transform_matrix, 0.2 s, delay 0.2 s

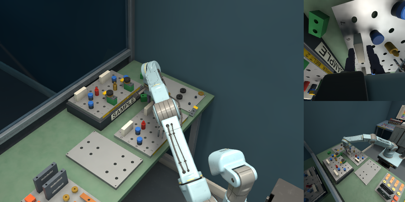R 601 -413 938, 0 0 -100, -100 -1 0, 27. Base. Camera -138 662 2070, 42 -63 -66, -81 -59 4
matrix: 0.008 -1.000 -0.004 0.601 -1.000 -0.008 0.000 -0.413 0.000 0.004 -1.000 0.938; gripper: 0.027
base: 0.000 0.000 0.000

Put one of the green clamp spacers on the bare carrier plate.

matrix: 0.419 -0.908 -0.006 0.610 -0.908 -0.419 -0.001 -0.394 -0.002 0.006 -1.000 1.005
